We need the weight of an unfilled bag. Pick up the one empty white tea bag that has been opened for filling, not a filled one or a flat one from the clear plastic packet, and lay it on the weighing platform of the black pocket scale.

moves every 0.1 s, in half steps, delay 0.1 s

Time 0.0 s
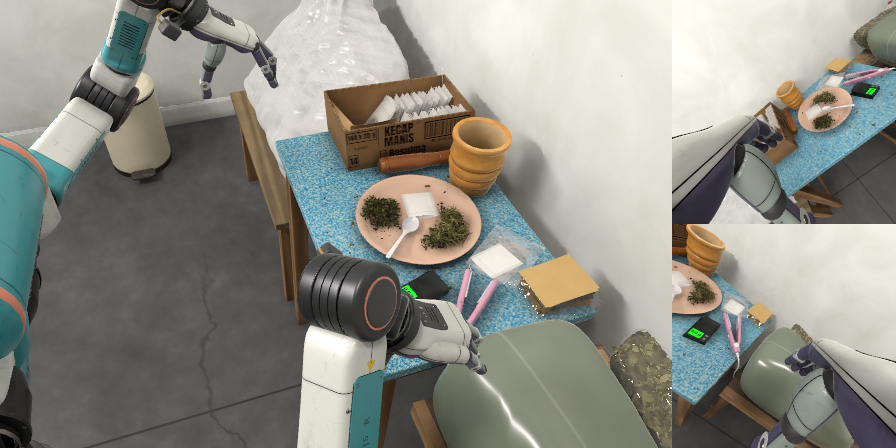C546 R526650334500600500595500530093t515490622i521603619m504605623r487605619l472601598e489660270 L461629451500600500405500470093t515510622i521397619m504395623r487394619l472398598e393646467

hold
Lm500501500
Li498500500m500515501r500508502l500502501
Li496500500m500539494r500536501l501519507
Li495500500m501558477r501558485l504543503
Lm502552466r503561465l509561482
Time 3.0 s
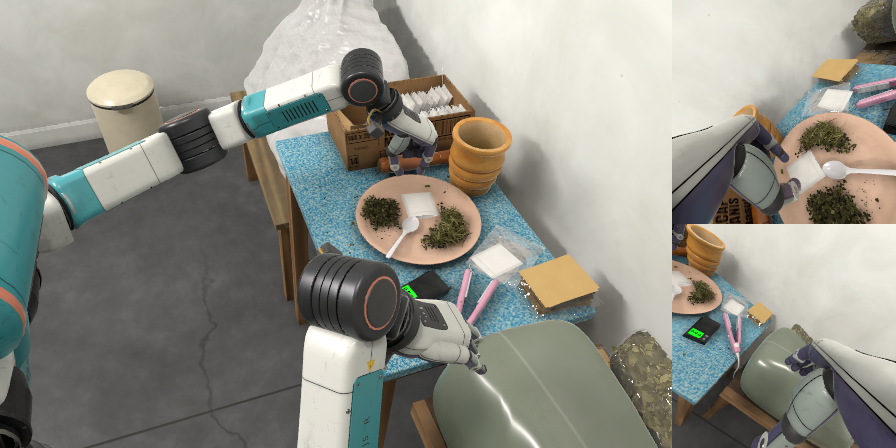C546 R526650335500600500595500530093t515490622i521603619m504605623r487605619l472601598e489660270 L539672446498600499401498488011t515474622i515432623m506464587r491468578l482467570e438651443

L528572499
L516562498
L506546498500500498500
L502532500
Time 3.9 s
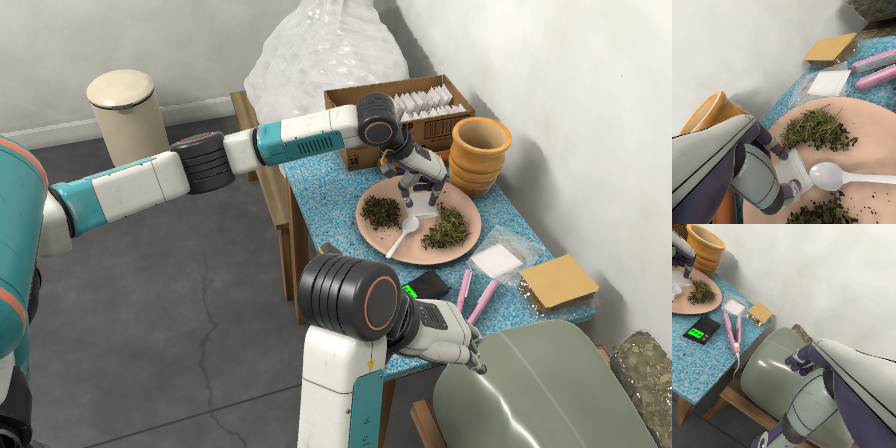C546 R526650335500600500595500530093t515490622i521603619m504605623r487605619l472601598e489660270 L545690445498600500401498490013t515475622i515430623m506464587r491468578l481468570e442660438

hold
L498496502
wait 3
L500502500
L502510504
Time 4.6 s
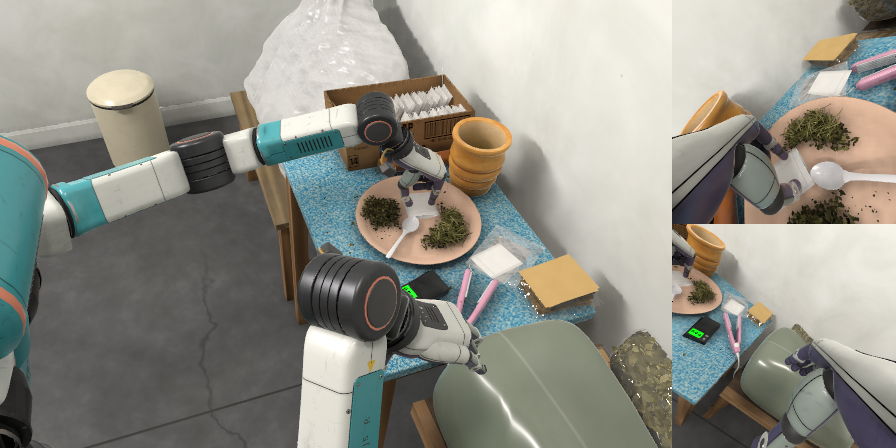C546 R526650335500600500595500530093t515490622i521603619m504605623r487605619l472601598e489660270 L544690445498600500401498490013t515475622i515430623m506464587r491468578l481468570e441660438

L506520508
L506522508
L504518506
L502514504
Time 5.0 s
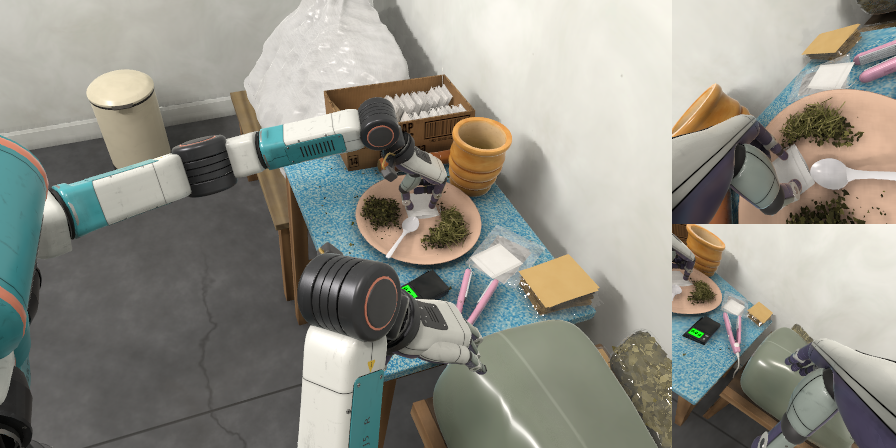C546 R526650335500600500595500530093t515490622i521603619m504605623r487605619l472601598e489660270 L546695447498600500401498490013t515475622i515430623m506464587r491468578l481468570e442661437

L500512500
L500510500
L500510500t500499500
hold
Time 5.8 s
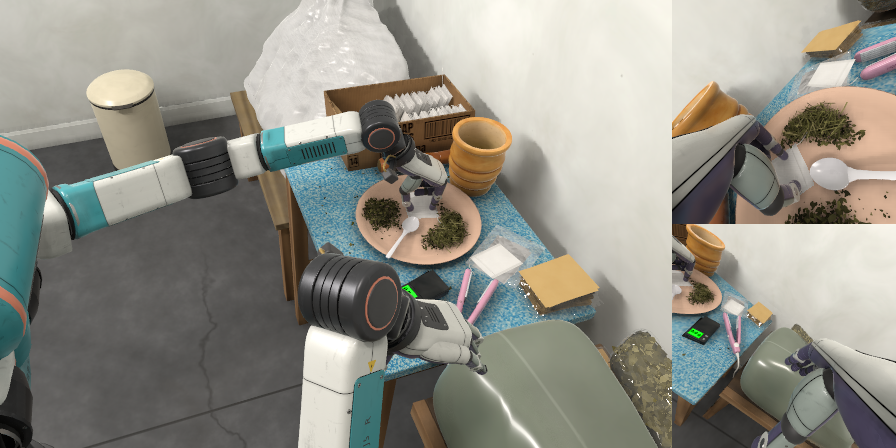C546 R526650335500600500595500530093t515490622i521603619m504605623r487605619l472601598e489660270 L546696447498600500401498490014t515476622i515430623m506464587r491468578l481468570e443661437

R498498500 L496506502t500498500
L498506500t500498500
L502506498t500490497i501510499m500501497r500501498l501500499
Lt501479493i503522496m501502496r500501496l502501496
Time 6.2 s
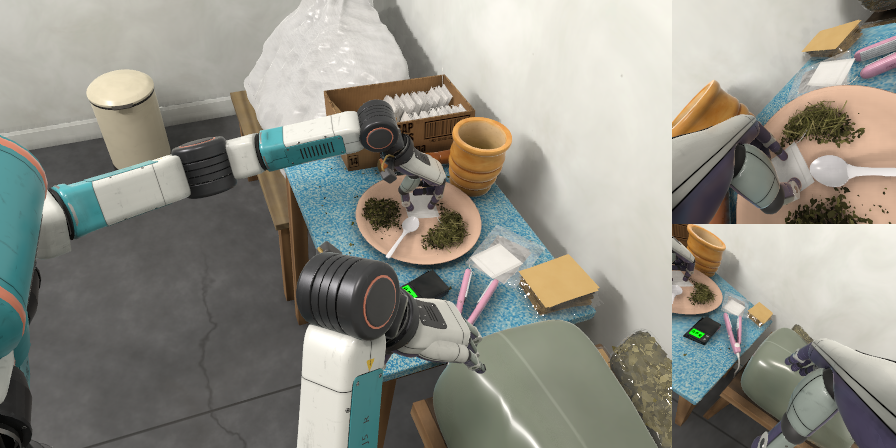C546 R526650335500600500595500530093t515490622i521603619m504605623r487605619l472601598e489660271 L545696448498600500401498490011t515474622i515431622m506464587r491468578l481468570e442661437

Lt503470487i505530490m501502496
R498498498 Lt502481492i503520493m500502496r500501496l502501496
Lt501494499i501507498m500502496r500501496l502500496
Lt500499501i500501500m500502496r500501496l501500496
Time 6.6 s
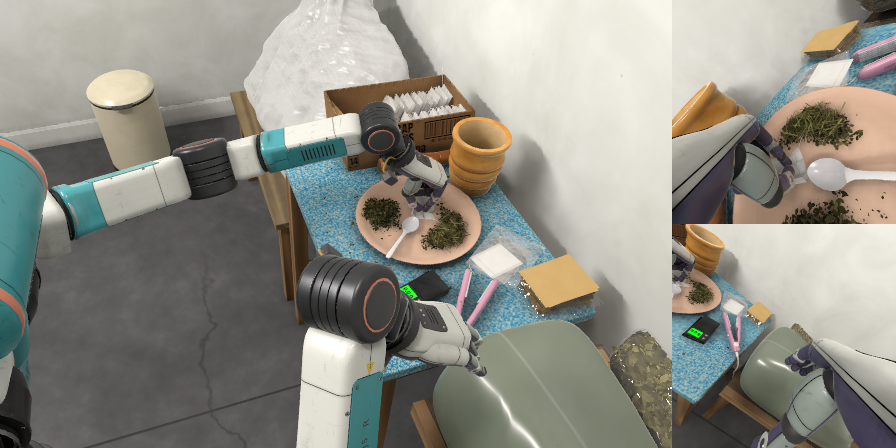C546 R526650334500600500595500530093t515490622i521603619m504605623r487605619l472601598e489660270 L546696447498600500401498490000t516459617i517446620m507466582r491470574l483469565e443662436

R500500504 L498502504500500500500t500503502i500498501m500501496r500501496l501501496
Lt500499502i500501500m500501496r500501496l501501496
L498504502t500500502i499500500m500501496r500501496l500500497
L498506500t500498502m500500497l500499500
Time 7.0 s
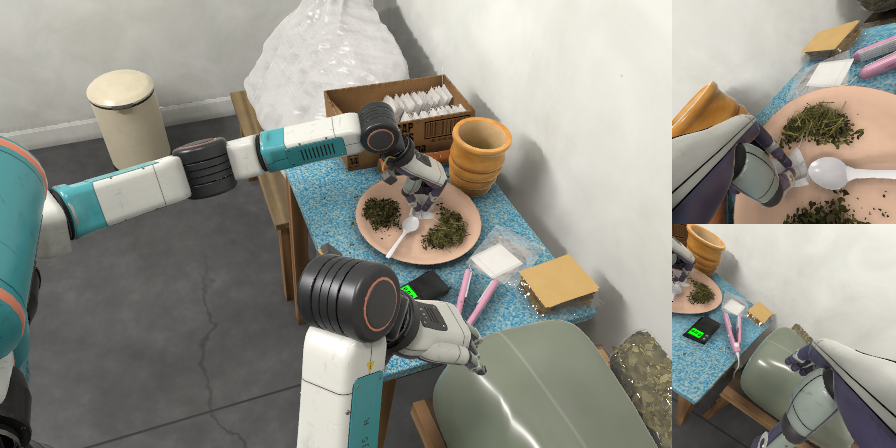C546 R526650334500600500595500530093t515490622i521603619m504605623r487605619l472601598e489660270 L546696447499600500401499490000t516460619i517445621m507468577r492471570l484470560e442662436

Lt499502502i500498500m500499501r500499500l500499504
L500508502t499502502m500498505r500499504l500499507
Lm500498507r500499505l500499507
R500498502 Lt499501501m500498506r500499504l500499506
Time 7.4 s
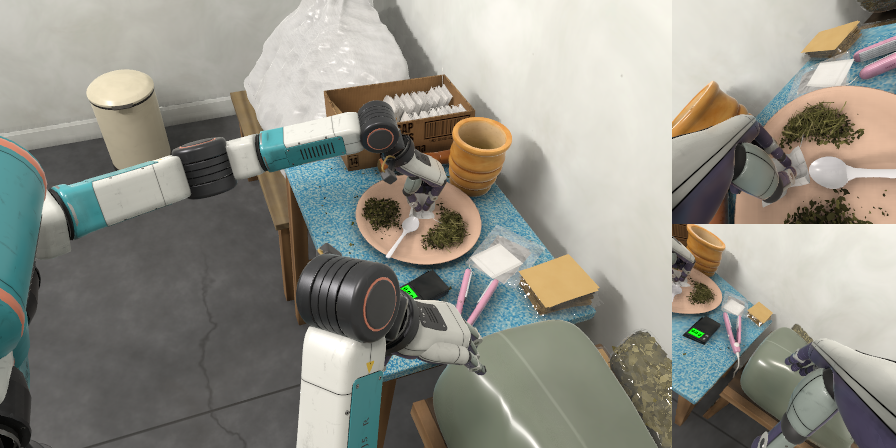C546 R526650334500600500595500530093t515490622i521603619m504605623r487605619l472601598e489660270 L546696447499600500401499490000t517459621i517443621m507466579r492470572l483469563e442662437

Lm500499504r500499502
Lm500499503r500499501l500499503
Lm500499503
hold
L500512500500500504500
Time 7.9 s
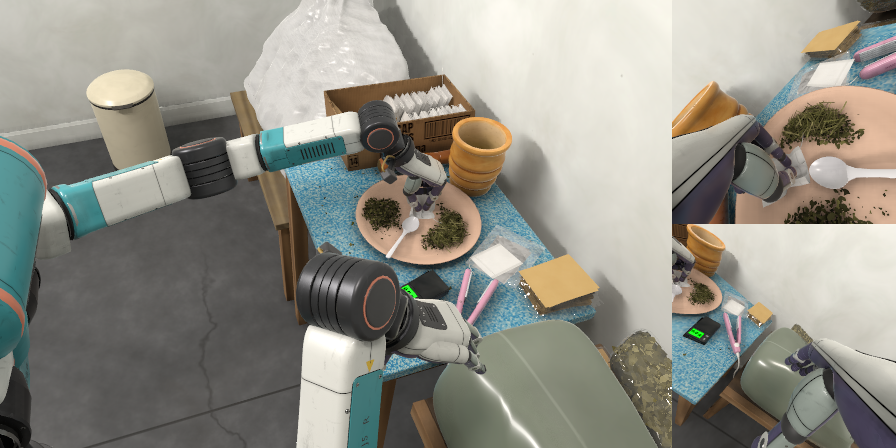C546 R526650334500600500595500530093t515490622i521603619m504605623r487605619l472601598e489660271 L546696447499600500401499490000t517459621i517443621m506465583r492469576l482468568e443662436

L500512500500500506500
hold
L498514502r499500500
hold
L498516502t499502501
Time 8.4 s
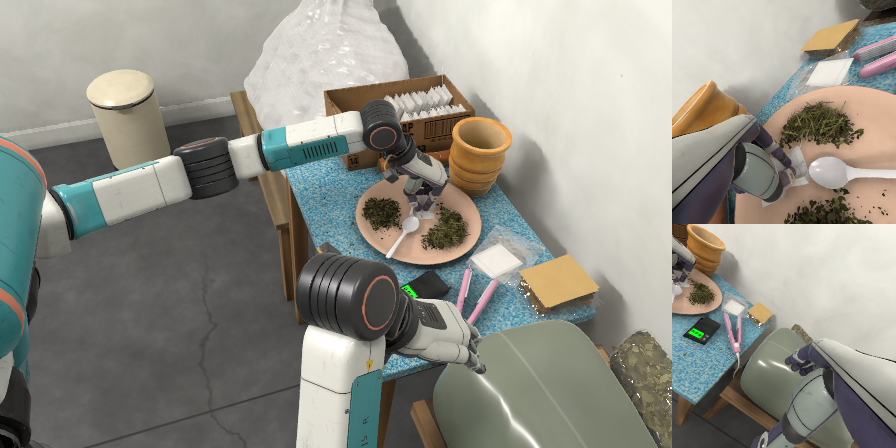C546 R526650334500600500595500530093t515490622i521603619m504605623r487605619l472601598e489660271 L546696447497600500401497490000t516458620i517443621m506464584r491469577l482468568e444660435

Ll500500501
hold
hold
L500516502500500502500
L500516502500500504500
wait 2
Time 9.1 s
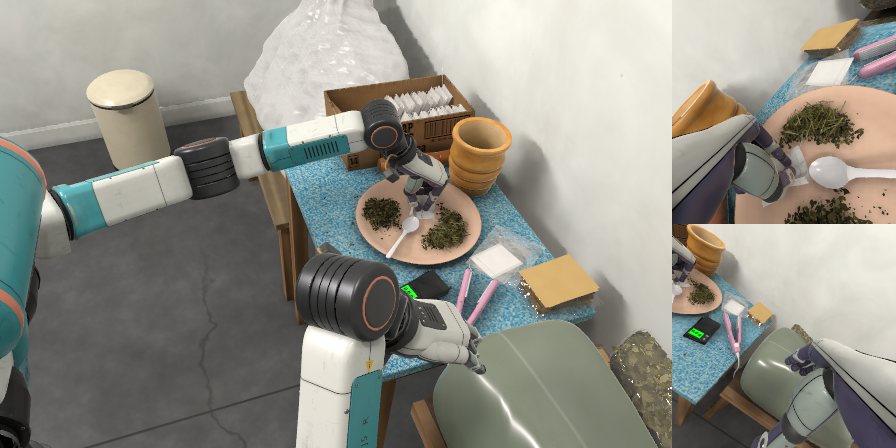C546 R526650334500600500595500530093t515490622i521603619m504605623r487605619l472601598e489660271 L546696447496600499401496490000t516459620i517443621m506464584r491469577l482468569e444660434

hold
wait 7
L498518502500500504500
L500518500500500506500
R502502500
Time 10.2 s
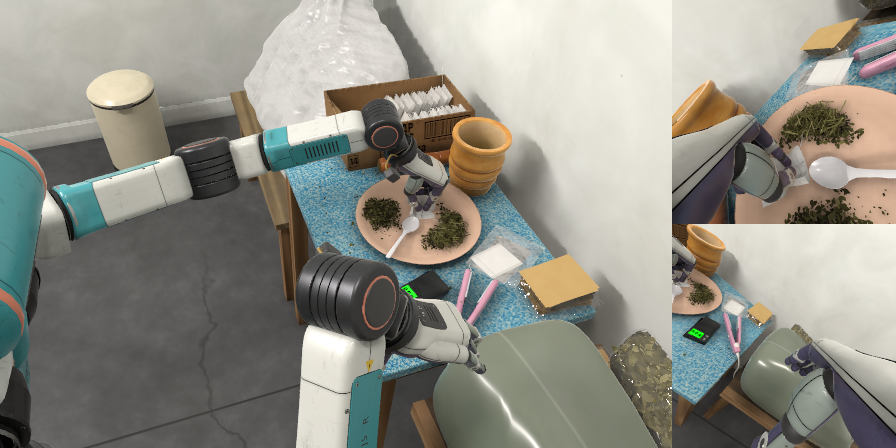C546 R526650334500600500595500530093t515490622i521603619m504605623r487605619l472601598e489660271 L546696447495600499401495490000t516459620i517443621m506464584r491469577l482468569e445660434

L498516502
hold
hold
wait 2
L500502502
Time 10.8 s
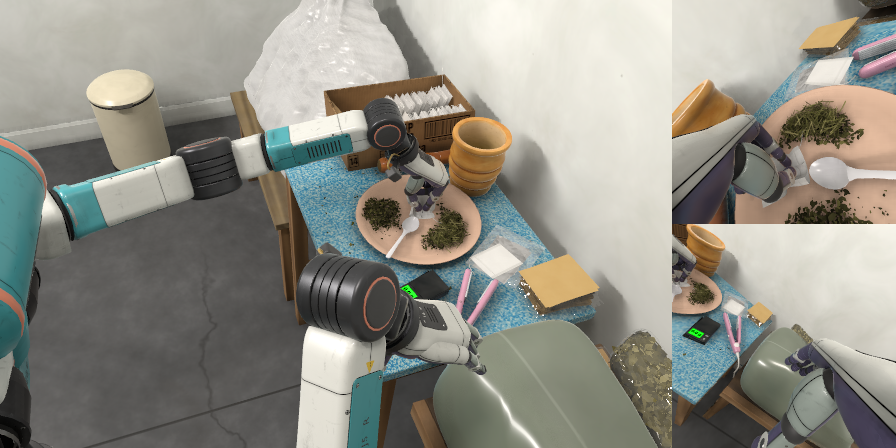C546 R526650334500600500595500530093t515490622i521603619m504605623r487605619l472601598e489660270 L546696447494600499401494490000t516459620i517444621m506464584r491469577l482468569e446659433

L498500502
L498494500500500498500
L496484500
L498478500500500496500
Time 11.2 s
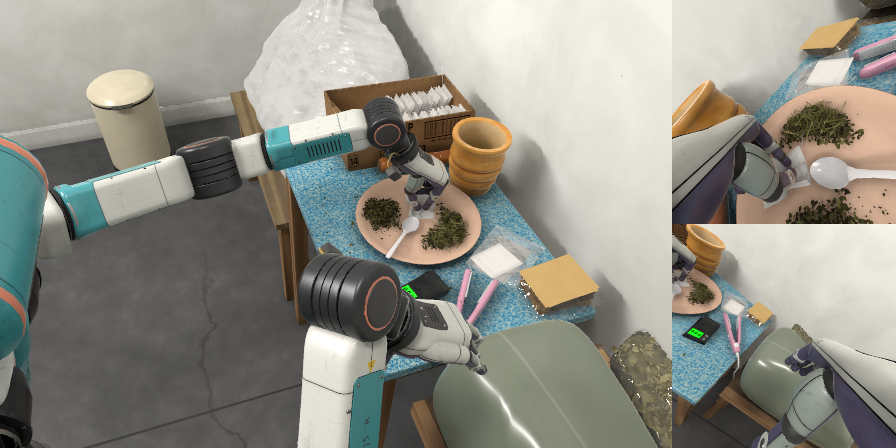C546 R526650335500600500595500530093t515490622i521603619m504605623r487605619l472601598e489660270 L546695447494600499401494490000t516460621i517443621m506464585r491469577l482468569e445659433

L498480500500500496500t499504501i499497501m500499502r500500501l500499502
L498500500500500500500t499508500i499493501
L500506498t499511500i498491501
Lt500511500i499490501m500500501l501500501
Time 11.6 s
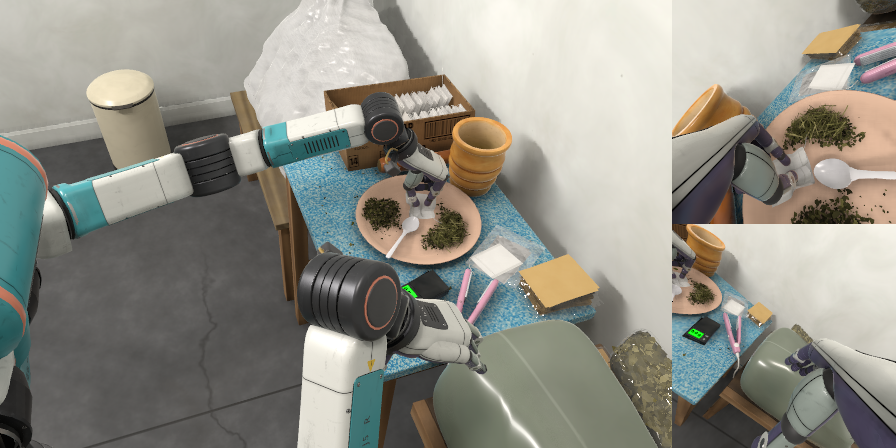C546 R526650335500600500595500530093t515490622i521603619m504605623r487605619l472601598e489660270 L546693447495600499401495490000t515465622i516439622m506463586r491469578l481467570e444658435

R498498500
hold
L500500500t500502500i500498500
hold
hold
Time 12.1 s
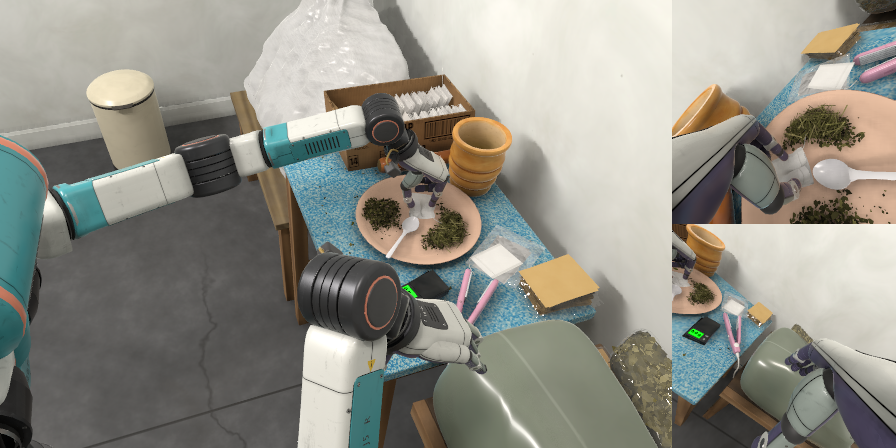C546 R526650335500600500595500530093t515490622i521603619m504605623r487605619l472601598e489660271 L546693447495600499401495490012t515474622i515431623m506464587r491469578l482468570e445658434

hold
hold
hold
Lt500496500i505500500
hold
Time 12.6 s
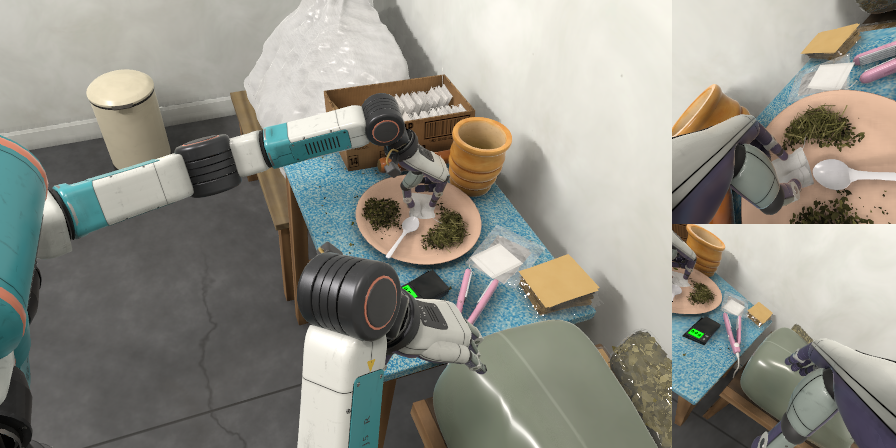C546 R526650335500600500595500530093t515490622i521603619m504605623r487605619l472601598e489660271 L546693447495600499401495491013t515475622i515430623m506464587r491469578l482468570e445658434

Li505501500
Lt500499500i502502500
hold
hold
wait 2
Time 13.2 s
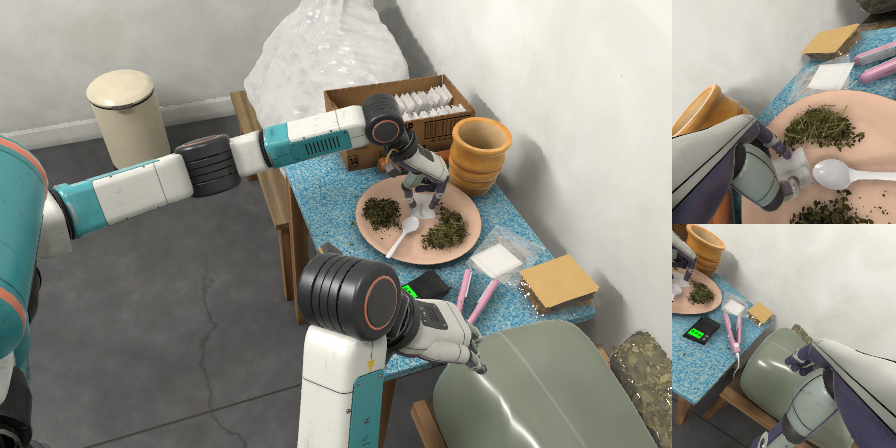C546 R526650335500600500595500530093t515490622i521603619m504605623r487605619l472601598e489660271 L546693447495600499401495491008t515471622i521432623m506464587r491469578l482468570e445658434

hold
L498504502
L498508504
L498510504500500498500
L498508502
L500508502
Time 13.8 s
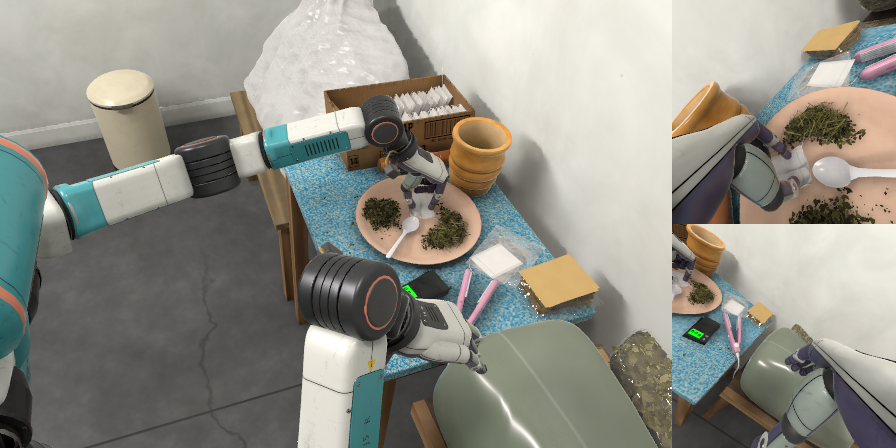C546 R526650335500600500595500530093t515490622i521603619m504605623r487605619l472601598e489660271 L546695448496600499401495490008t515471622i521432623m506464587r491469578l482468570e444659435

L500506500
hold
L498508500
Li501497500
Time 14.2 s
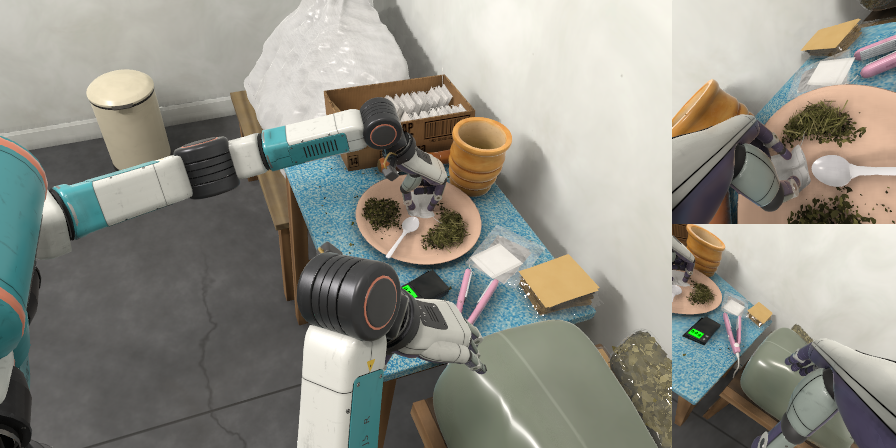C546 R526650335500600500595500530093t515490622i521603619m504605623r487605619l472601598e489660271 L546696448496600499401496491008t515471622i521433623m506464587r491469578l482468570e444660435

Li501495500
Li501494500
Li501495500
hold
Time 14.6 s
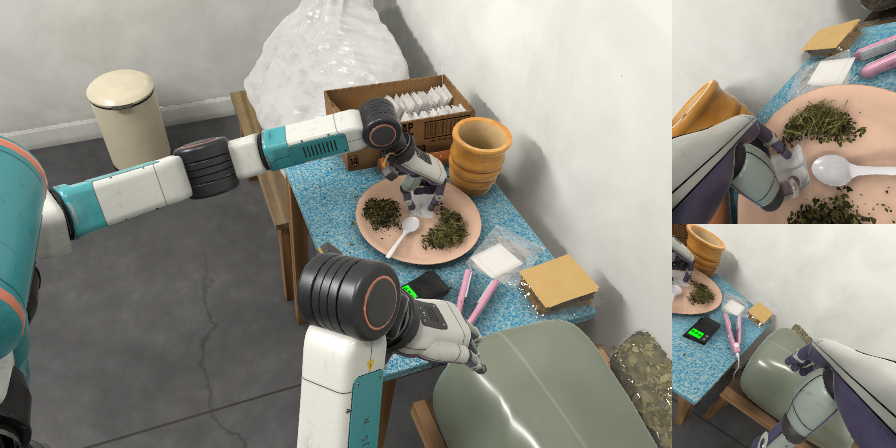C546 R526650335500600500595500530093t515490622i521603619m504605623r487605619l472601598e489660271 L546696448497600499401497490008t515471622i521432623m506464587r491469578l482468570e444660435

Li500498501
Li499504500
Li499508499
Li499507499
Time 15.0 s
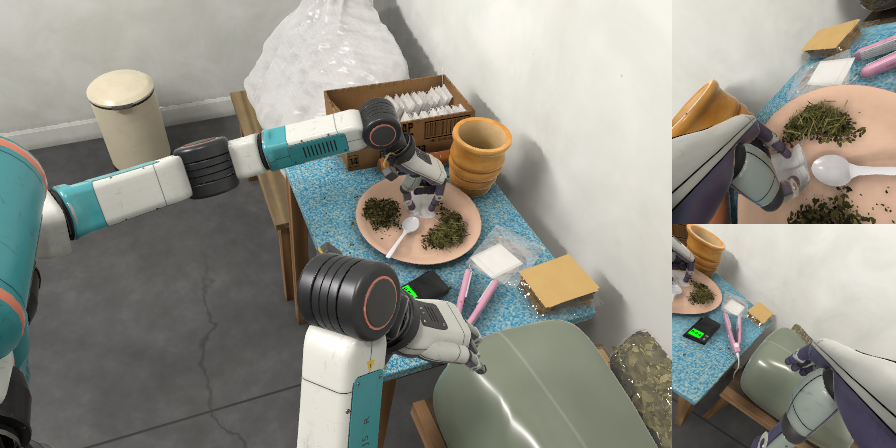C546 R526650334500600500595500530093t515490622i521603619m504605623r487605619l472601598e489660271 L546696448497600499401497491008t515471622i521431623m506464587r491469578l482468570e444660435

Li499506499
hold
Lt500501501i500497501
Lt500502501i502492501
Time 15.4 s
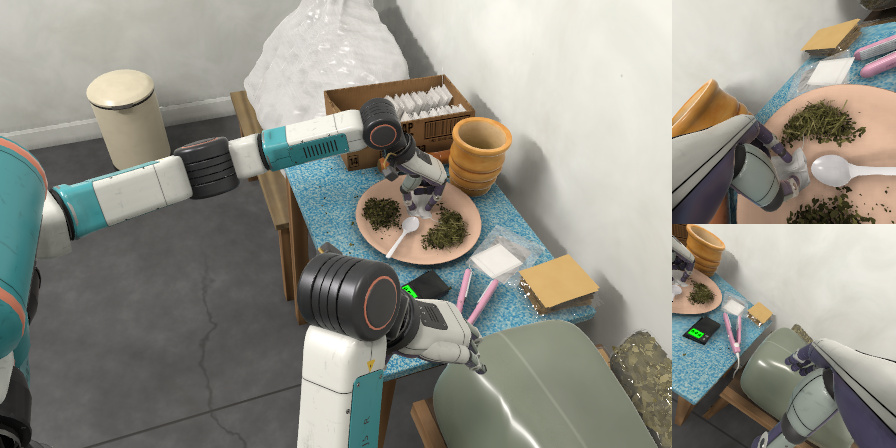C546 R526650334500600500595500530093t515490622i521603619m504605623r487605619l472601598e489660271 L546696448496600499401496491004t515471622i520438622m506464587r491469578l482468570e444660435

Lt500503502i503487502
Li503488501
Lt499504501i502487500
Li500492500
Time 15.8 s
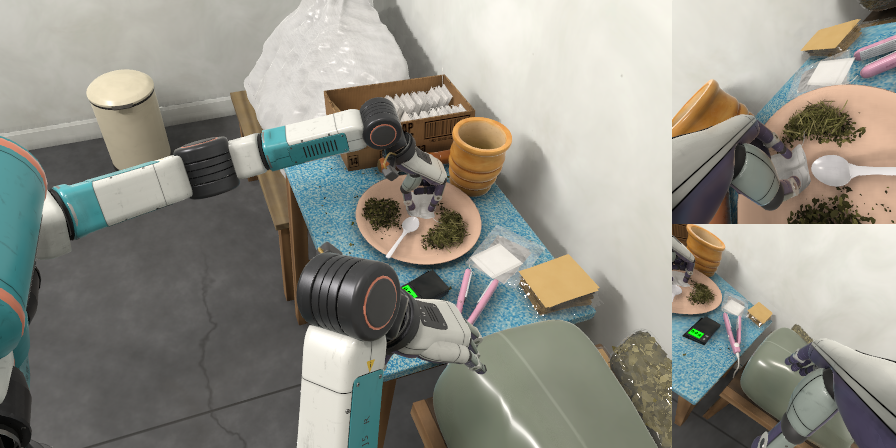C546 R526650334500600500595500530093t515490622i521603619m504605623r487605619l472601598e489660271 L546695448496600499401496491009t515471623i522430624m506464587r491469578l482468570e444660435

Lt500503500i499500500
Lt500501499i498504499
Lt500499499i498508499
Li498507499
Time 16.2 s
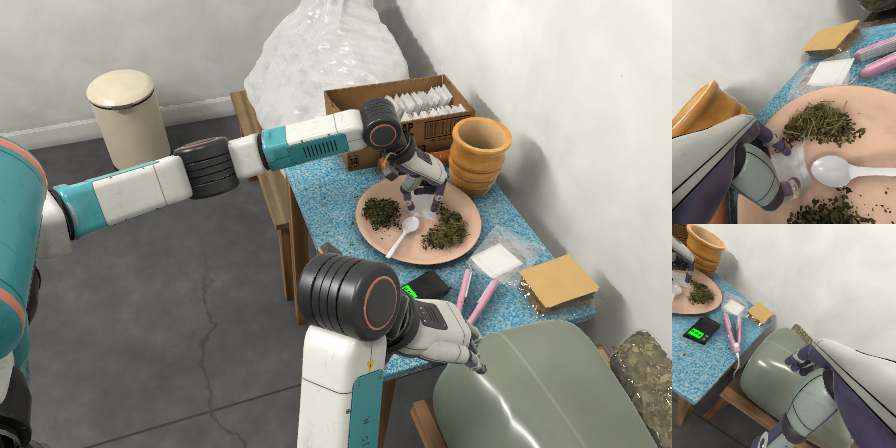C546 R526650334500600500595500530093t515490622i521603619m504605623r487605619l472601598e489660271 L546695448497600499400497491012t515473622i522427624m506464587r491469578l482468570e444660435

L498508502i498511498
Li499511497
Li500509498
Li501500500
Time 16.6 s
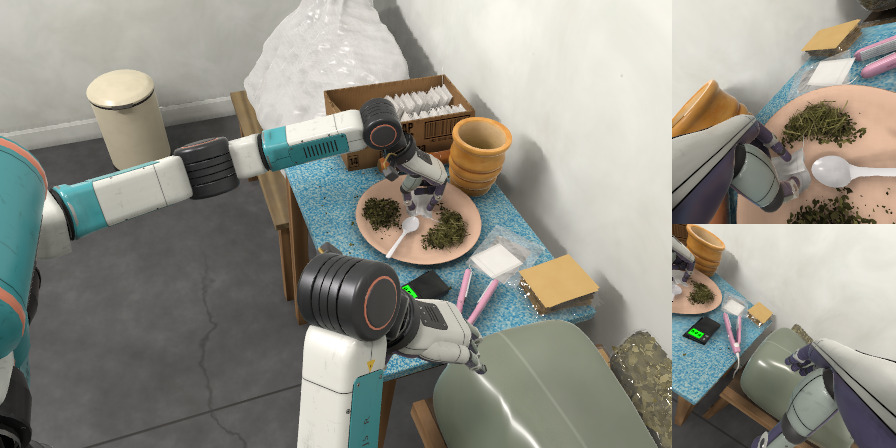C546 R526650334500600500595500530093t515490622i521603619m504605623r487605619l472601598e489660271 L546696448497600499401497491005t515472622i519438622m506464587r491469578l482468570e444660435

Lt500500501i501494502
Lt500500502i501492502
hold
Lt499501502
